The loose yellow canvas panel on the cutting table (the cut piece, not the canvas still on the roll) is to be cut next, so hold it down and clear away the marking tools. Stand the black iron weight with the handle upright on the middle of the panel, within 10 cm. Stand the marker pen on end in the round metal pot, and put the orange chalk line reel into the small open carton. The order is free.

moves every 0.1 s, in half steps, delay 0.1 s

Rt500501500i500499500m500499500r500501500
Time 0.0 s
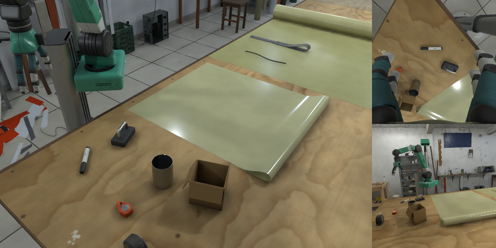C537 R382613455500600500489500599126t518426647i518574647m482574647r482426647e396534528

R506506495500494500500t500512500i500488500m500488500r500512500
R513514485499486498500
R532530469496468497500t500511499i500489499m500489499r500511499
R552548455496450495500t500507499i500490499m500490499r500510499
R572564441494432496500t500506500i500489500m500489500r500511500
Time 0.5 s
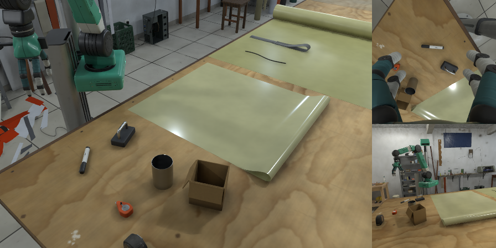C537 R387617451502600499471502596103t518440646i518559647m482559647r482441647e396536524

R583574433491420495500t500505500i500488500m500488500r500512500
R589578426489416496500t500506500i500488500m500488500r500512500
R589578422488412497500t500507500i500488500m500488500r500512500
R591578417488414497500t500508500i500495500m500495500r500505500
R594578413486414498500t500509500i500495500m500495500r500505500
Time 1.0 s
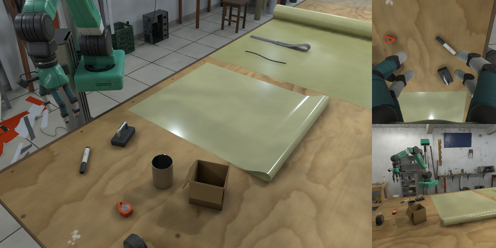C537 R408635434507600494418509557076t518450647i518542647m482542647r482458647e402544507

R595580412486414498500t500509500i500497500m500497500r500503500
R595580412484414499500t500498500i500498500m500498500r500502500
R594580415482414500500t500506500i500486499m500486499r500514499
R593582420480416501500t500504500i500499500m500499500r500501500
R591580421480416501500t500510500i500490499m500490499r500510499
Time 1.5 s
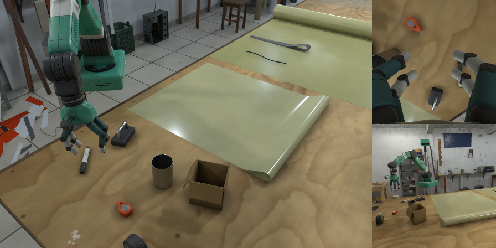C537 R430654414512599489401511490059t518459647i518534646m482534646r482466646e412560488

R589578422479416503500t500502500i500505500m500505500r500495500
R584574424479418503500
R577568434479426503500
R563558447483438502500
R545542461487456502500
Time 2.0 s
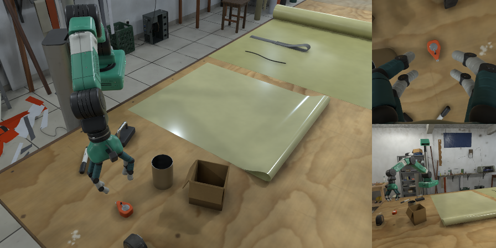C537 R449671397518597485426503433061t518461647i518538646m482538646r482462646e421581475

R526524476492476502500
R510510489
R501502497497498499500
hold
hold
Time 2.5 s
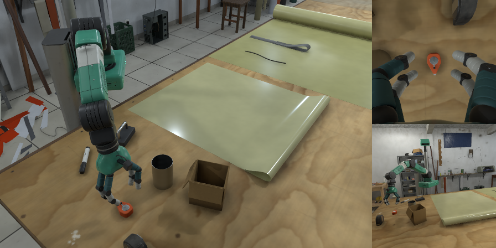C537 R452674394519597483434500425061t518461647i518538646m482538646r482462646e423585473

R503516501500500500500
R505536502500498500500
R508566498
R508582494500496500500
R506582495
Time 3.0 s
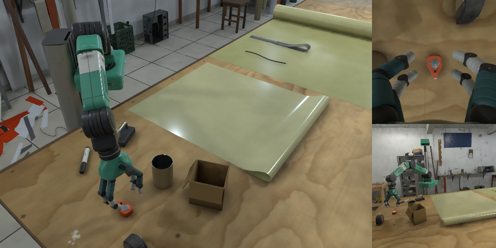C537 R453684394519597483434500424061t518461647i518538646m482538646r482462646e424591471

R504568498
R501546502
R501530502
hold
R502506499
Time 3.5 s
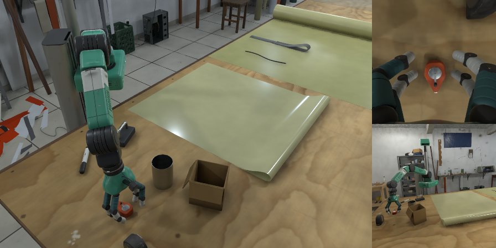C537 R454695394520597483435500424061t518461647i518538646m482538646r482462646e425598469

hold
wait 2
Rt500515501i500491501m500491501r500509501
Rt500513502i500494502m500494502r500506502
Rt500513501i500494502m500494502r500506502
Rt500515499i500493501m500494502r500506502
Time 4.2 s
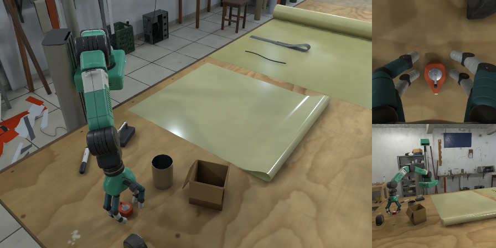C537 R454695394520597483435500424044t518473648i518533648m482533648r482467648e425598469

Rt500514498i500491500m500493501r500507501
Ri500491500m500492501r500509501
Ri500491500m500490500r500510500
Ri500491499m500490499r500510499
Ri500490499m500489498r500511498
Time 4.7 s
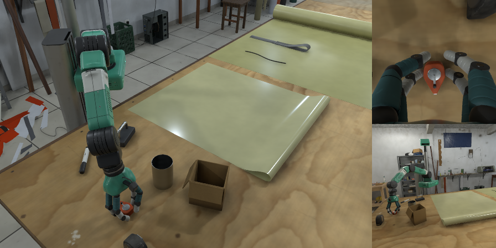C537 R454695394520597483435500424018t518488646i518522648m482527650r482474650e425598469

Ri500491498
hold
hold
R500494500
R501484502
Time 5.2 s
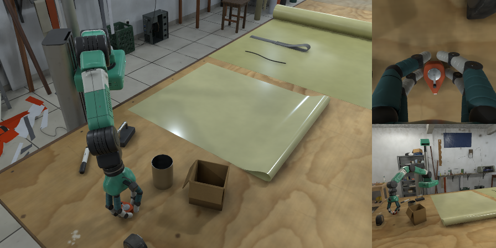C537 R454695394520597483435500424008t518488646i518512646m482526650r482474650e425598469

R505462502499498498500
R514440502500494496500
R533414504500488491500
R554402510500482487500
R578398518498476483500
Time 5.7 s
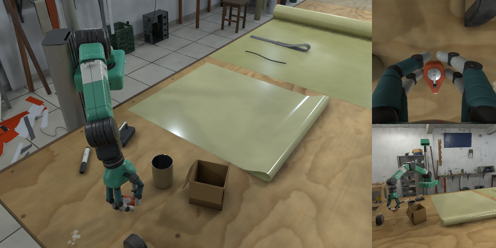C537 R458682394524596484439502421008t518488646i518512646m482526650r482474650e425590472

R594402526498470477500
R604412532496466473500
R609422532494464469500
R614436534492464469500
R619450532491464467500
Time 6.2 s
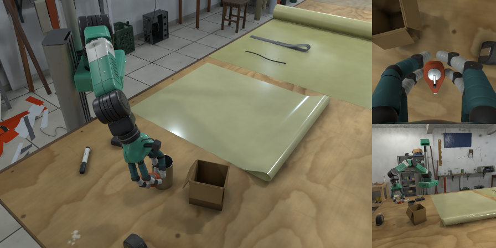C537 R481661401545589490462509408008t518488646i518512646m482526650r482474650e430583476

R626466533487464464500
R628480532485464463500
R620496533485466465500
R610504531484472468500
R582510523488480475500
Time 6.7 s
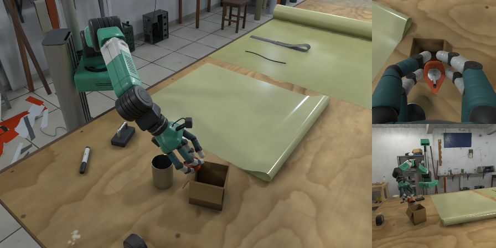C537 R510655409569572498491505400008t518488646i518512646m482526650r482474650e438589477

R555508513491488482500
R527504505496494491500
hold
hold
hold
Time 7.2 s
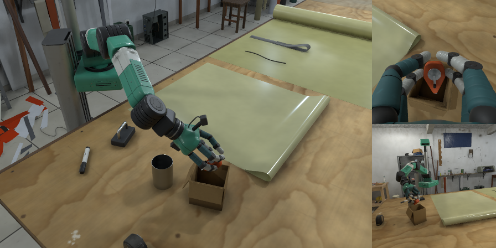C537 R521656411576565500499500400008t518488646i518512646m482526650r482474650e441592477

hold
R500512500
R500526500
R501544502
R499552503
R499552503
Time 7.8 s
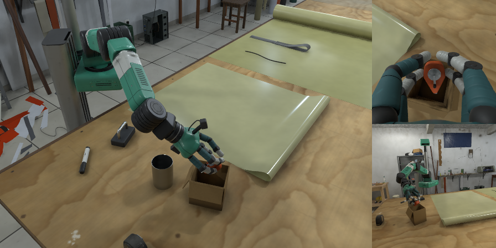C537 R521661412576565500499500400008t518488646i518512646m482526650r482474650e442595476

R498544501
R498530501
R498518501
hold
R500504500
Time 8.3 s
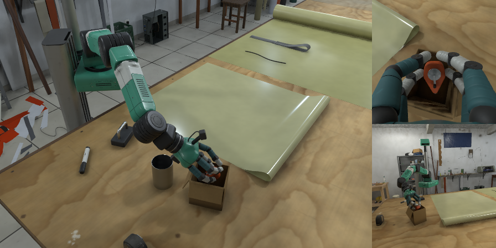C537 R520669412576565500499500400008t518488646i518512646m482526650r482474650e442599475

hold
hold
hold
Rm500495499r500505499
Rm500499500r500501500
Rt500498500i500502500m500502500r500498500
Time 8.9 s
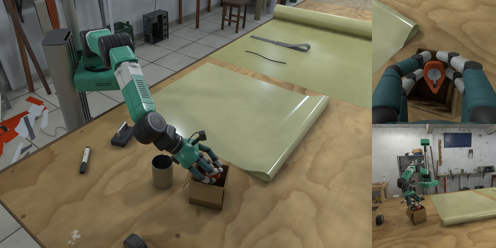C537 R520670412576565500499500400008t518488646i518512646m482527650r482474650e442599475

Rt500495500i500505500m500504499r500496499
Rt500488500i500512500m500508498r500492498
Rt500484500i500517500
Rt500487500m500503498r500497498
Rm500499498r500501498
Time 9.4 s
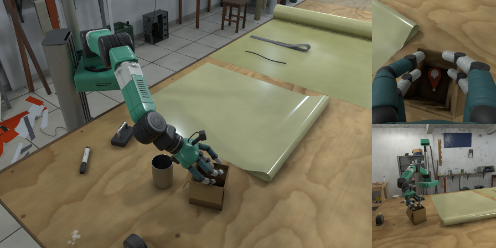C537 R520669412576565500499500400038t518472646i518527646m482533648r482466648e442599475

Rm500497498
Rm500498499r500502499
Rt500499500
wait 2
R500488500t500504500i500496500m500496500r500505500
R498472501
R488454503496494502500t500501500i500499500m500499500r500501500
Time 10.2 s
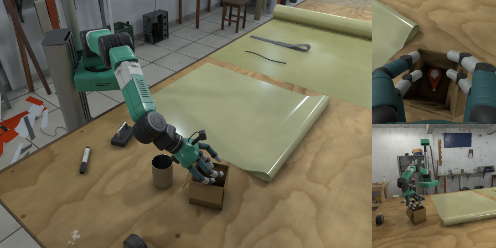C537 R520667412576565499499500400040t518472646i518528646m482528646r482472646e442598475

R472446507496490506500t500505499i500492498m500491498r500508498
R445450511493478512500t500500501i500500501m500499500r500501500
R417462517489468519500t500506499i500492498m500492498r500508498
R391480523486456522500t500499501i500502501m500502501r500498501
R378490527487450524500
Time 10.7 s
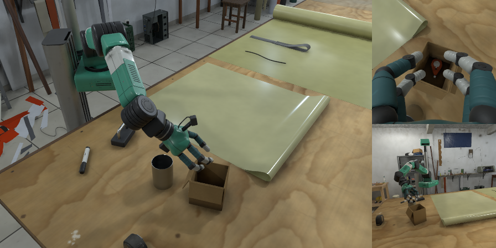C537 R506658415569572508519494402030t518476646i518522645m482523645r482478645e436588476

R369500527490446525500
R364504527491442522500t500499500
R361510529494440520500
R357516531497440517500
R357522531499438516500
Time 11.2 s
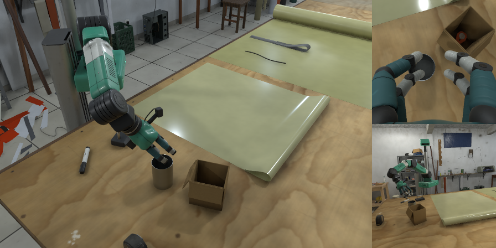C537 R474659423547583529560494421036t518474647i518526646m482526646r482474646e425585474

R359526530502438513500
R365528529507438510500
R366530531510438506500
R367532533513440505500
R363534534514440502500
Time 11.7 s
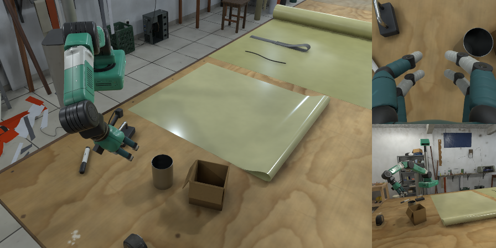C537 R442665430522584550591501458036t518474647i518526646m482526646r482474646e416589470

R365538534518442500500
R367542533521442497500
R378542527522448496500
R391540523521454497500
R417532517516466497500
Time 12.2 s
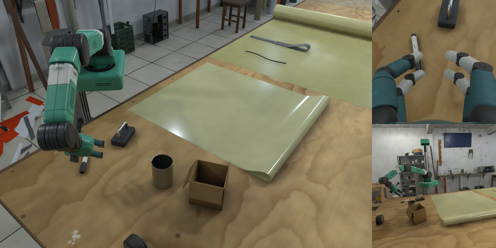C537 R412674438499575566600501500036t518474647i518526646m482526646r482474646e408598466

R449522513512478497500
R475510508
R490504503503494501500
hold
hold
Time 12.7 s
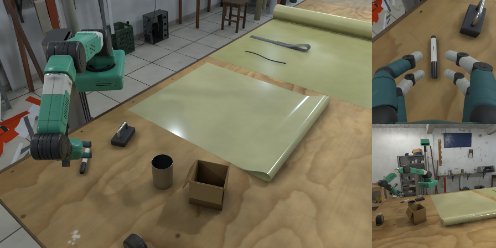C537 R405677440493571570599500510036t518474647i518526646m482526646r482474646e406601465

hold
R501514502
R501530506
R501556511
R499572512
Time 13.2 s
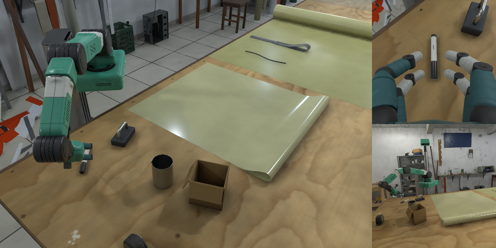C537 R405681441493571570599500510036t518474647i518526646m482526646r482474646e406603464

R498576510
R499564507500502500500
R499542503
R500522500
R500508500
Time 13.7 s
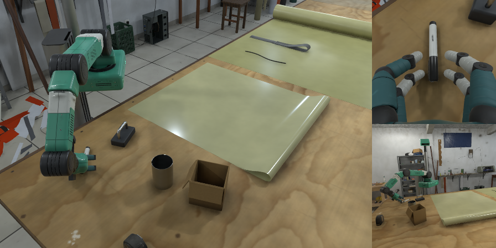C537 R404694442493571570600500509036t518474647i518526646m482526646r482474646e406611463

hold
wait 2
Rt500505500i500495500m500496500r500505500
hold
Rt500505500m500496500
Rt500505500i500495500m500496500r500505500
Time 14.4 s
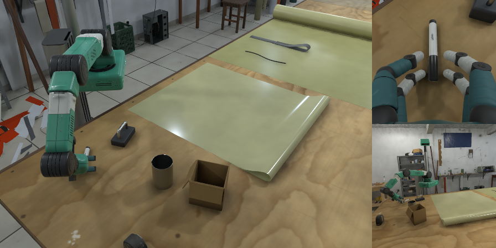C537 R405695442493571570600500509028t518478647i518522646m482523646r482478646e406611463

Rt500505500i500496500m500496500r500505500
Rt500505500i500496500m500496500
Rt500505500i500495500m500496500r500505500
Rt500505500m500496500r500505500
Rt500505500i500495500m500495500r500502500
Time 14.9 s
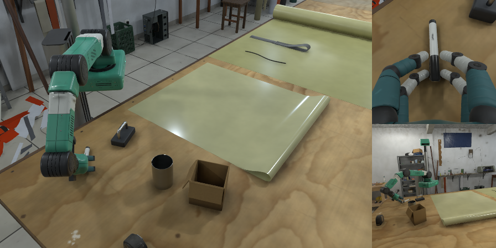C537 R405695442493571570600500509015t518485647i518516646m482518647r482483647e406611463

Rt500505500i500495500m500501500r500499500
Rt500505500i500495500m500501500
Rt500505500i500495500
Rt500505500i500495500
Ri500495500
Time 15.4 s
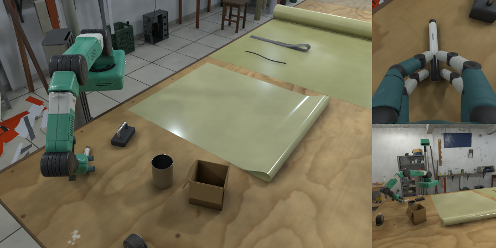C537 R405695442493571570600500509000t518493647i518509647m482519647r482483647e406611463

Rt500501500i500497500m500499500r500502500
Rt500505497i500492496m500491497r500509497
R500496500t500502500i500496500m500494500r500506500
R500490500t500504499i500495498m500496499r500504499
R502472499498498501500t500510495i500486493m500486494r500514494
R508452498495498504500t500517490i500476486m500477488r500523488
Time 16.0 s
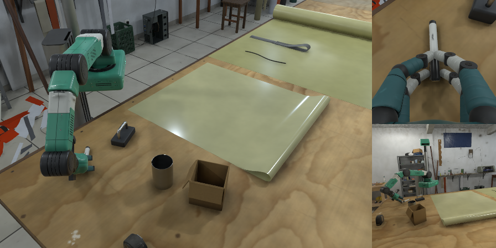C537 R405693442493571570600500510000t518495647i518507647m482517647r482485647e406609463

R525428497488496512500t500518489i500474484m500474487r500526486
R543410493477494522500
R564400489466492530500i500474485
R583396487452490534500
R594402484441490535500
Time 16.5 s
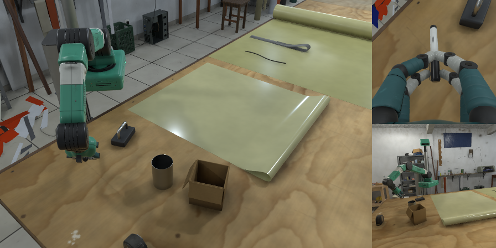C537 R415673440476581553597520513000t518496646i518506646m482516646r482486646e417586472

R604404481434490529500
R606412480428492521500
R606418480426494511500
R607428482425496501500
R617432480427498491500
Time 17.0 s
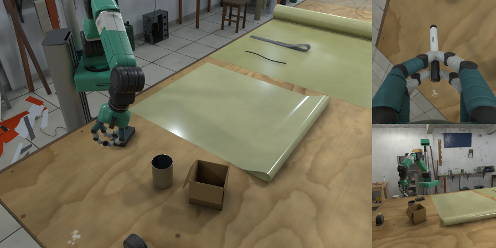C537 R439653434461592501592539500000t518496646i518506646m482516646r482486646e433562494

R628442476429498481500
R632458474433500472500
R627472474442500466500
R616482478453500463500
R596488483466498465500
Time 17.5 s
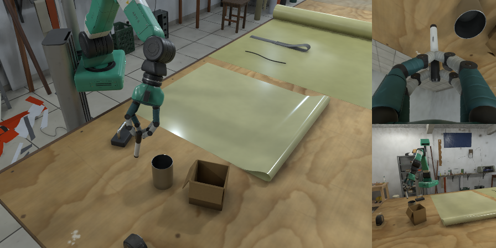C537 R469644427480587454598515485000t518496646i518506646m482516646r482486646e440553508

R567496488478498473500
R539502494488498484500
R516502497496500491500
hold
hold
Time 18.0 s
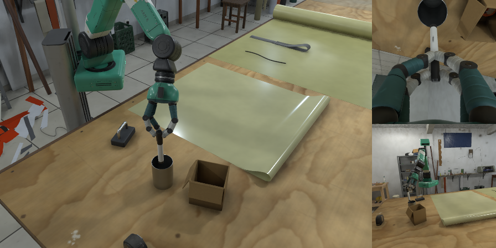C537 R479643425492583445599500485000t518496646i518506646m482516646r482486646e442553510

hold
hold
hold
R501516502
R500532504502500499500
R500560509505500497500
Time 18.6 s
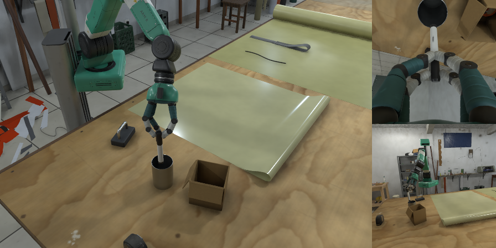C537 R478646425492584446599500485000t518496646i518506646m482516646r482486646e442554509

R500576513506500495500
R498586514506500495500
R500582513506500495500
R500568509
R501552506
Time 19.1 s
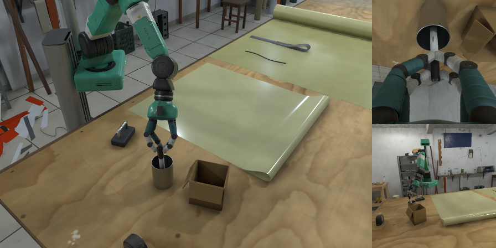C537 R478663428495586450599497485000t518496646i518506646m482516646r482486646e446559504

R499536507
R501522506
R500512504
hold
hold
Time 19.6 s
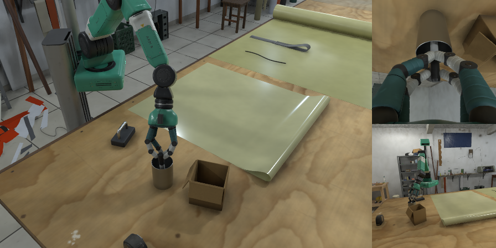C537 R478669429495586450599497485000t518496646i518506646m482516646r482486646e447562503

hold
Ri500475486r500525488
Rt500508495i500484491m500483493r500517492
Rt500492499i500504498m500497498r500502498
Rt500481500i500517500m500508500r500491500
Rt500483501i500519501m500509501r500489501
Rt500486501m500510501r500489501
Rm500505501r500494501
